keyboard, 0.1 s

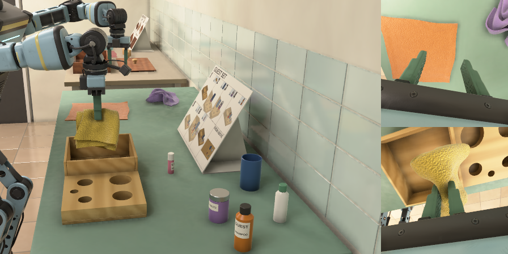R -257 384 1204, 0 100 0, 19 0 -98, 13. L -325 387 2001, -1 100 0, 100 1 -2, 60. Base. Camera 1391, 1 33 95, 100 -2 0

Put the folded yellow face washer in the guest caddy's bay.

R> f3 x6
